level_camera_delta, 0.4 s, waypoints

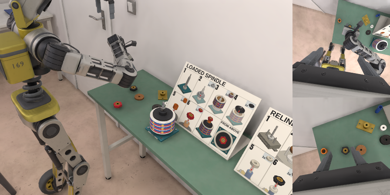R -83 744 1329, 38 89 25, 56 -1 -83, 60. L -201 422 1306, 0 100 0, 63 0 -78, 110. Base. Camera 893, 0 58 81, 100 0 0

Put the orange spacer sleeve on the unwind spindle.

R458571604499505503500 L500500500
